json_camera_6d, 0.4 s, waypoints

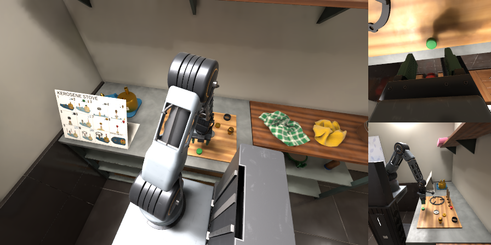R 87 95 835, 0 61 79, 99 13 -10, 62. Base. Head -75 52. Camera 835, 0 -61 -79
{"arm": {"position": [0.087, 0.095, 0.835], "rotation": [0.162, -0.781, 0.604, 0.987, 0.129, -0.097], "gripper": 0.062}, "base": [0.000, 0.000, 0.000], "head": [-1.308, 0.909]}

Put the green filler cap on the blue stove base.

{"arm": {"position": [0.086, 0.109, 0.837], "rotation": [0.155, -0.781, 0.605, 0.988, 0.123, -0.093], "gripper": 0.062}, "base": [0.000, 0.000, 0.000], "head": [-1.306, 0.909]}
